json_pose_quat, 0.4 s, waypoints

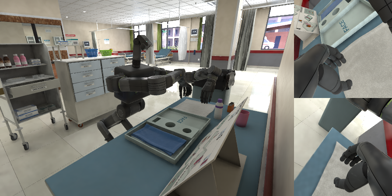R 345 220 77, 0 0 -100, 1 100 0, 43, tips 15 18 124, 21 76 125, 4 76 125, -12 77 122, -28 79 109. L 515 220 76, 0 0 -100, 0 100 0, 44, tips 15 -17 124, 21 -76 125, 4 -76 125, -13 -77 122, -28 -79 109. Base. Camera 836 -810 465, -60 72 -34, 77 63 -3
{"right": {"position": [0.345, 0.220, 0.077], "rotation": [0.000, 0.003, 1.000, 0.002], "gripper": 0.043, "thumb": [0.015, 0.018, 0.124], "index": [0.021, 0.076, 0.125], "middle": [0.004, 0.076, 0.125], "ring": [-0.012, 0.077, 0.122], "little": [-0.028, 0.079, 0.109]}, "left": {"position": [0.515, 0.220, 0.076], "rotation": [0.001, 0.000, -1.000, -0.002], "gripper": 0.044, "thumb": [0.015, -0.017, 0.124], "index": [0.021, -0.076, 0.125], "middle": [0.004, -0.076, 0.125], "ring": [-0.013, -0.077, 0.122], "little": [-0.028, -0.079, 0.109]}, "base": [0.000, 0.000, 0.000]}

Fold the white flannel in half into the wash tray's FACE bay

{"right": {"position": [0.345, 0.219, 0.077], "gripper": 0.044, "thumb": [0.015, 0.017, 0.124], "middle": [0.004, 0.077, 0.125], "ring": [-0.012, 0.076, 0.122], "little": [-0.027, 0.079, 0.109]}, "left": {"position": [0.515, 0.219, 0.076]}, "base": [0.001, 0.011, 0.000]}
